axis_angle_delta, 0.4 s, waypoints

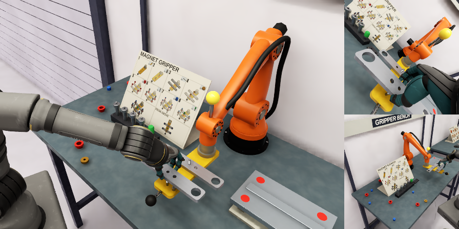R 469 -149 197, 1 0 -100, 96 28 1, 33, tips 13 16 104, 18 61 105, 3 62 105. Base. Camera 204 -597 782, 42 68 -60, 86 -52 1

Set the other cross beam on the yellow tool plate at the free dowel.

position: 0.1 0.1 -0.6; rotation: -0.24 0.97 -0.07 0.8; gripper: 1.8; thumb: 0.1 1.8 -0.4; index: -0.1 -1.2 -0.3; middle: 0.0 -0.6 -0.2
base: 0.0 0.0 0.0
